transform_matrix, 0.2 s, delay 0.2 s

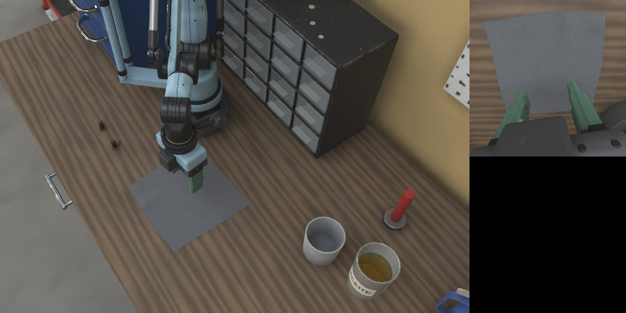R 238 27 82, 0 0 -100, -61 -79 0, 56. Camera 752 214 934, -56 -9 -82, -16 99 0
matrix: 0.791 -0.612 -0.004 0.238 -0.612 -0.791 0.001 0.027 -0.004 0.001 -1.000 0.082; gripper: 0.056

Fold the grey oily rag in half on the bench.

matrix: 0.793 -0.610 -0.002 0.238 -0.610 -0.793 -0.001 0.028 -0.001 0.003 -1.000 0.070
